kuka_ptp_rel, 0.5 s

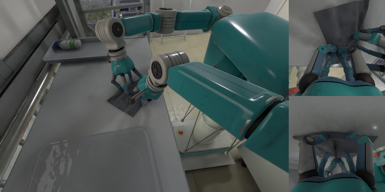R joints 103 13 -61 38 103 -98 -123, 543 30 939, -18 24 -95, -97 11 21, 63, tips 0 -38 123, 38 0 123, 0 38 123, -38 0 123. L joints 115 59 -95 108 -74 51 62, 495 88 944, 26 -38 -89, 95 -9 31, 1, tips 0 7 120, 9 0 121, 0 -8 121, -4 0 119. Torso joints 312. Camera 523 410 1328, -6 -64 -77, -99 12 -2

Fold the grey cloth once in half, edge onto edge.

R: PTP_REL {A1 -0.32, A2 -0.11, A3 -0.04, A4 0.03, A5 -0.20, A6 0.24, A7 -0.08}
R: GRIP(51.7)
R: SET_thumb({thumb_x 0.0, thumb_y 6.7, thumb_z -0.9})
R: SET_index({index_x -9.6, index_y 0.0, index_z -1.7})
R: SET_middle({middle_x 0.0, middle_y -9.5, middle_z -1.9})
R: SET_ring({ring_x 9.8, ring_y 0.0, ring_z -1.5})
L: PTP_REL {A1 -0.03, A2 -0.01, A3 0.02, A4 -0.10, A5 0.06, A6 0.03, A7 -0.11}
L: GRIP(0.0)
